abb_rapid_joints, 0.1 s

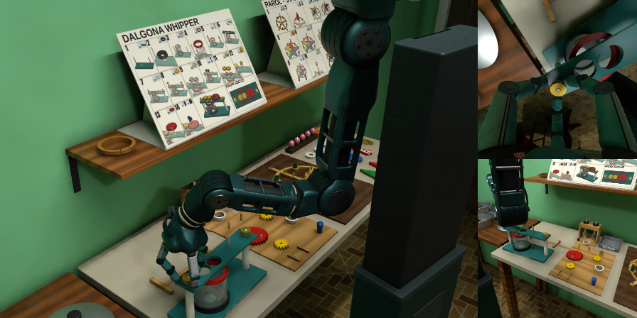R joints -67 -2 110 -16 -72 -156, 238 309 942, 0 0 -100, -72 -69 0, 37, tips 0 -27 152, 23 13 152, -23 13 152. Torso joints 832. Base. Camera -525 797 1698, 68 -57 -45, -64 -77 0
MoveAbsJ [-67.5,-2.1,110.3,-15.6,-71.5,-156.4], vmax, fine, tool0;
g_MoveTo 36.6;
Set_thumb [0.0,-26.6,152.0];
Set_index [23.2,13.4,152.2];
Set_middle [-22.8,13.2,152.2];
Set_torso [832.4];
Set_base [0.0,0.0,0.0];

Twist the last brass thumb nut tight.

MoveAbsJ [-66.7,-2.6,110.7,-13.5,-70.1,-159.8], vmax, fine, tool0;
g_MoveTo 36.5;
Set_thumb [0.0,-26.0,151.9];
Set_index [23.3,13.6,152.1];
Set_middle [-22.7,13.1,152.4];
